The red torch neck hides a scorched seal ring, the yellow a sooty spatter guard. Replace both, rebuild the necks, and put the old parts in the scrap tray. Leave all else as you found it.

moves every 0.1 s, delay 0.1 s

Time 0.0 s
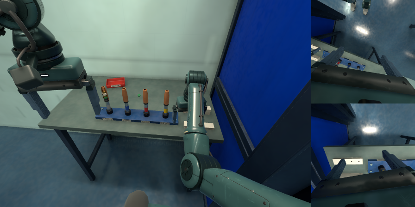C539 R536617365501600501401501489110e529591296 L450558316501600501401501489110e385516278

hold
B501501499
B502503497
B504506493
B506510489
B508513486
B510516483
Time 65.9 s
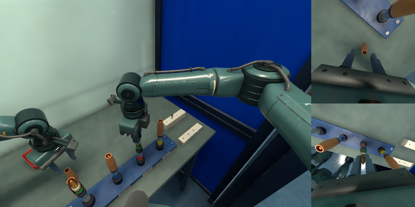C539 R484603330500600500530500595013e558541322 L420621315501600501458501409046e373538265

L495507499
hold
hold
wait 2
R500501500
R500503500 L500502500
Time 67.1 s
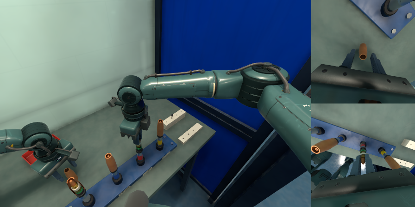C539 R484605330500600501530499595013e558542321 L418637315501600501460501408046e374544267

L500522500
L500512500
Le501497503
R500500500
hold
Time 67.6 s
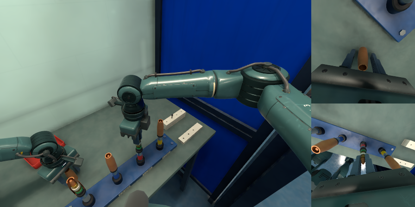C539 R484605330500600501530500595013e558541321 L418642315501600501460501408046e375545269

L500500500500500500468
hold
hold
hold
hold
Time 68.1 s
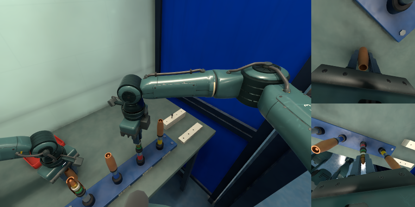C539 R484605330500600501530500595013e558541321 L418642315501600501460501408027e375545269

hold
L500496500
R500501500 L500480500
R500503500500504500500 L500462501
R500502500500523500500 L502452502500505500500
R500502500500544500500e500500500 L506450504500510500500
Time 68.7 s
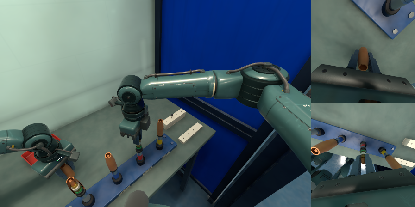C539 R484605330500600501543500590013e558542322 L418628316501600502457502410027e372540265

R500502500500554500500 L509449506500512500500
R500502500500555500500 L512450508499512500500
R500502501500556500500 L514451509499513501500
R500502501500556500500e500500500 L516452510500513501500
R500501501500556500500 L518453512500513500500
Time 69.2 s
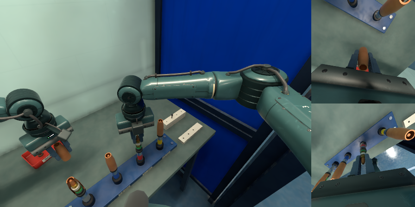C539 R484605330500600501599500511013e558542322 L425602319500600502437501422027e373531266

R500502501500556500500 L518455512500512500500e510480513
R500502500500556500500 L517461511500510500500e511481513
R500502500500556500500 L514470510500508500500e510485511
R500501500500556500500 L508484507500505500500
R500501500500556500500e500501500 L503494503
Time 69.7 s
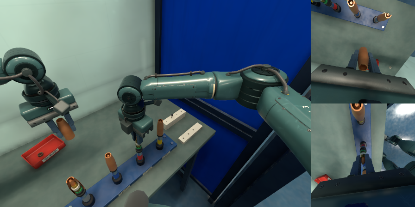C539 R484605330500600501568501427013e558543322 L433584324500600502425501433027e378523271

R500501500500555500500
R500501500500556500500e500500500
R500501500500556500500
R500501500500556500500
R500501500500556500500e499501500
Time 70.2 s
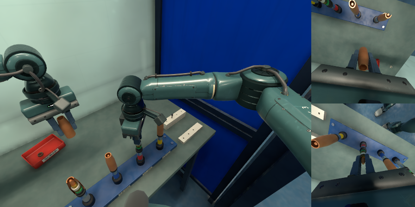C539 R484605330500600501473501404013e558543321 L433583324500600502425501434027e378523272

R500501500500556500500
R500501500500556500500
R500501500500556500500
R500501500500556500500e500501500
R500501500500556500500
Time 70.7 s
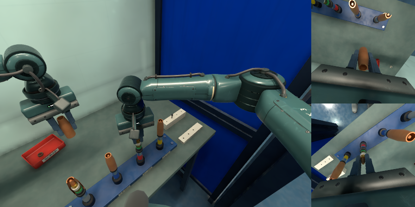C539 R484605330500600501401500484013e558545321 L433584324500600502425501434027e378523272

R500501500500556500500
R500501500500556500500e500502500
R500501500500556500500
R500501500500552500500
R500501500500533500500
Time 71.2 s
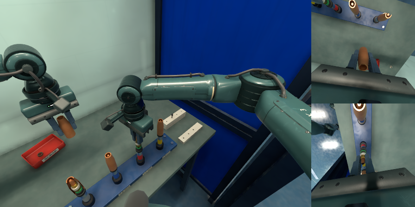C539 R484605330500600500435500576013e558546321 L433583324500600502425501434027e378523272

hold
R500501500500502500500
hold
hold
R500501500500500500510
hold
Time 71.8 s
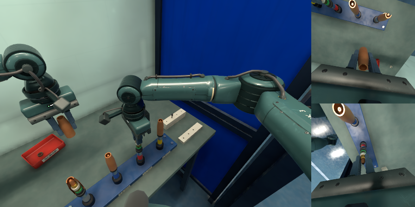C539 R484605330500600500444500583013e558546321 L433583324500600502425501434027e378523272

hold
hold
R500500500500496500500
R500500500500476500500
R500500500500456500500e501496500
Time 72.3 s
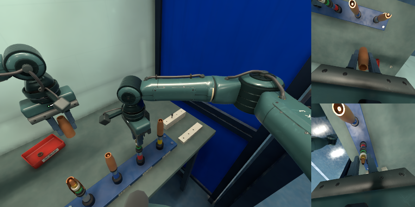C539 R484605330500600500442500581023e558546321 L433583324500600502425501434027e378523272

R500499500500447500500
R500499500500444500500
R500499500500444500500e501496500
R500499500500444501500
R500500500500444500500
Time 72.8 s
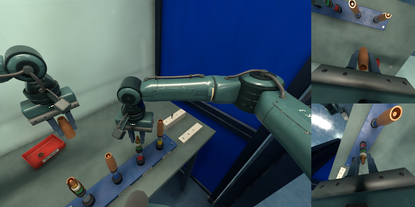C539 R484606330500600501400500503023e558546321 L433584324500600502425501434027e378523272

R501500500500444500500
R500500500500444500500e500496500
R500500500500444500500
R500500500500444500500
R500500500500445500500
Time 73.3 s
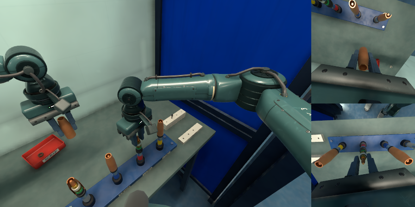C539 R484606330500600501456501410023e559545321 L433584324500600502425501434027e378523272

R500500501500445500500e499496500
R500500501500444500500
R500500500500444500500
R500500500500444500500
R500500500500444500500e499497500
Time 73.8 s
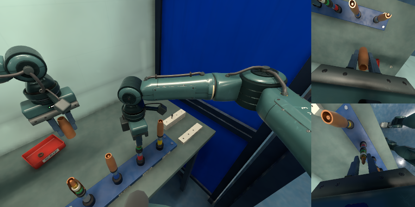C539 R484606330500600500555500416023e558544321 L433584324500600502425501434027e378523272

R500500500500444500500
R500500500500444500500
R500500500500444500500
R499500500500444501500e500497500
R499500500500444501500
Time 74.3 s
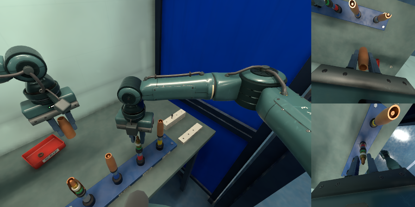C539 R484606330500600500600500494023e558544321 L433584324500600502425501434027e378523272

R500500499500445500500
R500500499500445500500
R500500500500444500500e501498500
R500500500500448500500
R500500499500467500500
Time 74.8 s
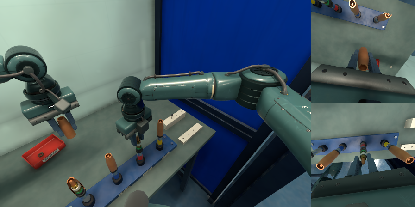C539 R484606330500600500557500582023e558542321 L433584324500600502425501434027e378523272

hold
R500500500500498500500
hold
hold
R500500500500500500483
hold
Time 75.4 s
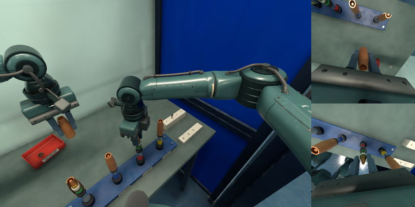C539 R484606330500600500530499595023e558542321 L433584324500600502425501434027e378523272

hold
hold
R500500500500504500500
R500500500500523500500
R500500500500544500500e501499500
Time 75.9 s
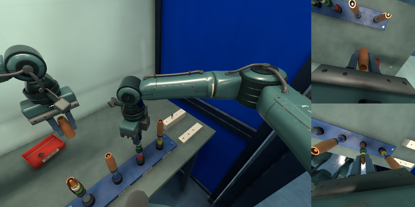C539 R484606330500600501532499595013e558542321 L433584324500600502425501434027e378523272

R500500500500554500500
R500500500500556500500
R500500500500556500500e500501500
R500500500500556500500
R500500500500556500500
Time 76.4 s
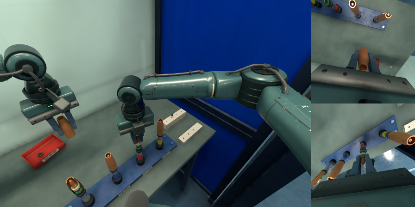C539 R484605330500600500598500521013e558542321 L433583324500600502425501434027e378523272

R500500500500556500500e501499500
R500500500500556500500
R500500500500556500500
R500500500500556500500
R500500500500555500500e500500500
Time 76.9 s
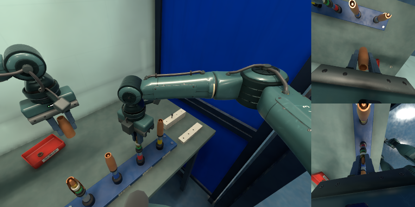C539 R484605330500600500575500434013e559543321 L433583324500600502425501434027e378523272

R500500500500556500500
R500500500500556500500
R500500500500556500500e500501500
R499500500500556500500
R499500500500556500500
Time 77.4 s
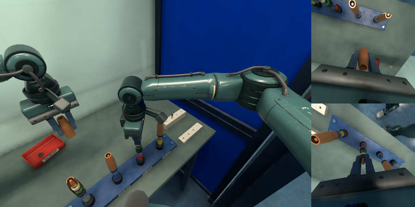C539 R484606330500600501482501402013e559544321 L433583324500600502425501434027e378523272

R499500500500556500500e499501500
R499500500500556500500
R500500501500556500500
R500500501500556500500e500501500
R500500501500556500500
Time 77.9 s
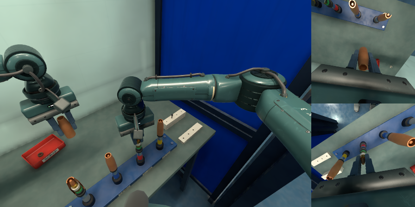C539 R484606330500600501403500475013e559545321 L433584324500600502425501434027e378523272

R500500501500556500500
R500500501500556500500e500501500
R500500501500556500500
R500500501500552500500
R500500501500533500500
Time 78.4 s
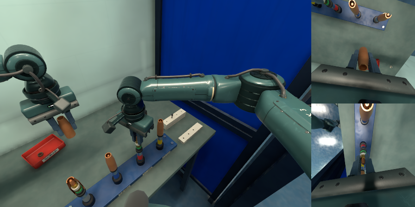C539 R484606330500600501422500562013e558546321 L433583324500600502425501434027e378523272

R500500500500512500500
hold
hold
R500500500500500500510
hold
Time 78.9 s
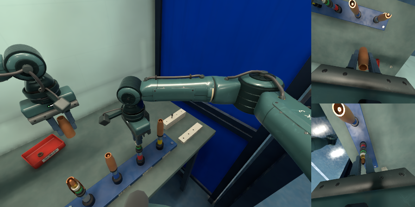C539 R484606330500600501444499583016e558546321 L433583324500600502425501434027e378523272

hold
hold
R500500500500496500500
R500500500500477500500
R501500500500456500500e502497500
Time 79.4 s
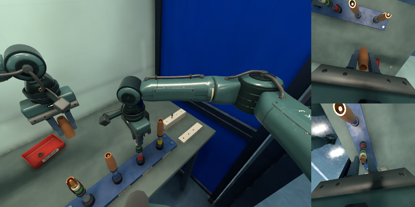C539 R484606330500600501433500574023e558546321 L433583324500600502425501434027e378523272

R501500500500446500500
R500500500500445500500
R500500500500444500500e500496500
R500500500500444500500
R500499500500444500500
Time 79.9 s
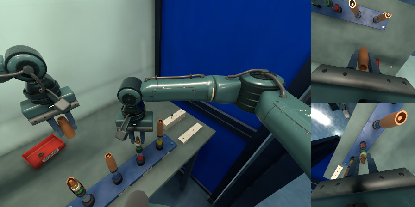C539 R484606330500600501402500482023e559545321 L433584324500600502425501434027e378523272

R501500500500444500500
R501500501500444500500e500496500
R500500501500444500500
R499500500500444500500
R500500499500445500500
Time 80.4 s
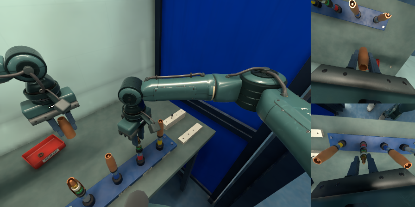C539 R484606330500600501465501406023e559545321 L433584324500600502425501434027e378523272

R500500500500444500500e499496500
R500500500500444500500
R500500500500444500500
R500500500500444500500
R500500501500445500500e499497500
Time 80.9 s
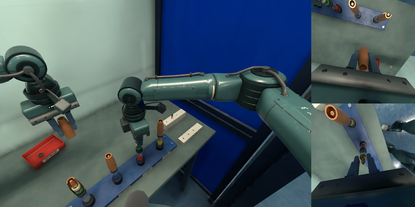C539 R484606330500600500563500422023e559544321 L433584324500600502425501434027e378523272

R500500500500445500500
R500500500501444500500
R500500500500444500500
R500500500500444500500e499497500
R499500500500444500500
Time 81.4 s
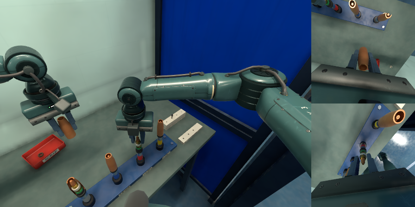C539 R484606330500600500599500514023e558543321 L433584324500600502425501434027e378523272

R499499499500444500500
R500500499500444500500
R500500500500444501500e502499500
R500500500500447500500
R500500500500467500500
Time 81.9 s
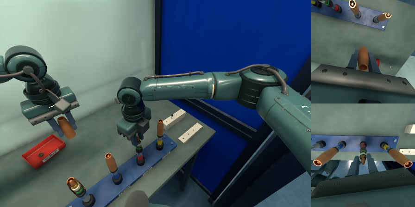C539 R484606330500600501540499592023e558542321 L433584324500600502425501434027e378523272

hold
hold
R500500500500500500500
hold
R500500500500500500483
hold
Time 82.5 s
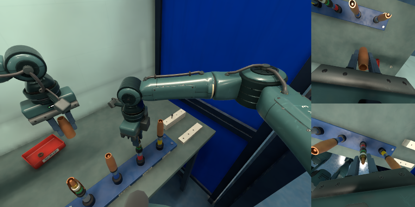C539 R484606330500600501530499595021e558543321 L433584324500600502425501434027e378523272

hold
hold
R500500500500504500500
R500500500500523500500
R500500500500544500500e501499500
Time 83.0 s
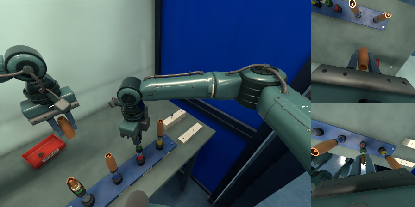C539 R484606330500600501543499590014e558543321 L433584324500600502425501434027e378523272

R500500500500554500500
R500500500500555500500
R500500500500555500500e501498500
R500500500500556500500
R500500500500556500500
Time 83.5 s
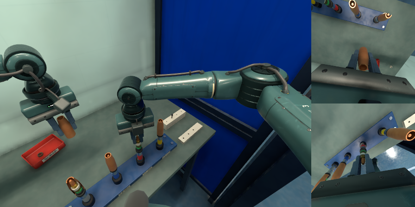C539 R484606330500600501599500511014e558542321 L433583324500600502425501434027e378523272

R500500500500556500500
R500500500500556500500
R500500500500556500500e500500500
R500500500500556500500
R500500500500556500500
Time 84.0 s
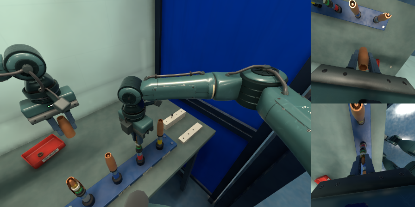C539 R484606330500600501561501420014e558543321 L433583324500600502425501434027e378523272

R500500500500556500500e500500500
R500500500500556500500
R500500500500556500500
R500500500500556500500
R499500500500556500500e500500500
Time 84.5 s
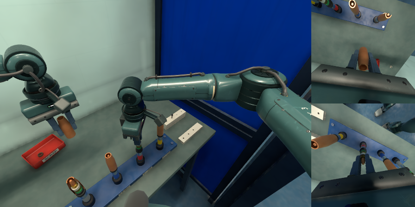C539 R484606330500600501462501407014e559545321 L433584324500600502425501434027e378523272

R499500500500556500500
R500500500500556500500
R500500500500556500500e500500500
R500499500500556500500
R500499500500556500500
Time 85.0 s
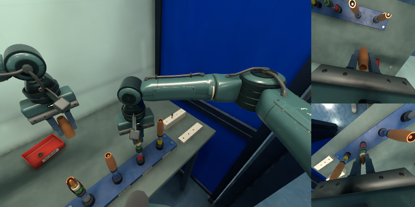C539 R484606330500600501401500485013e559545321 L433583324500600502425501434027e378523272

R500499500500556500500
R500499500500556500500e500501500
R500499500500556500500
R500499500500552500500
R500499500500533500500
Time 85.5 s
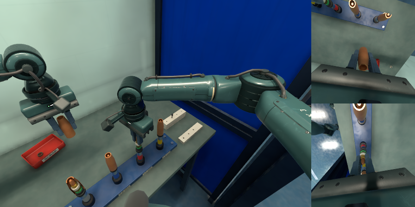C539 R484606330500600500435500576013e559546321 L433583324500600502425501434027e378523272

R500499500500512500500
hold
hold
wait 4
R500498500500500500510
hold
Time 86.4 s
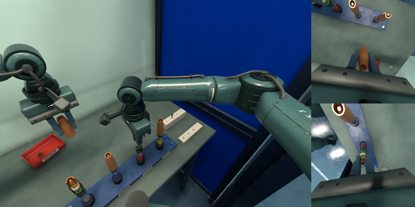C539 R484606330500600500443500582013e559547321 L433583324500600502425501434027e378523272

hold
hold
R500501500500488500500
R500501500500466500500e501497500
R501500499500450500500
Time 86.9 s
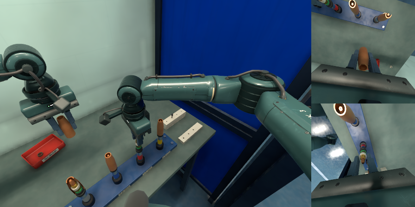C539 R484605330500600500433499574023e559546321 L433583324500600502425501434027e378523272

R500500500500445500500
R500500500500444500500e501497500
R500500500500444500500
R501500500500444500500
R501500500500444500500e500496500
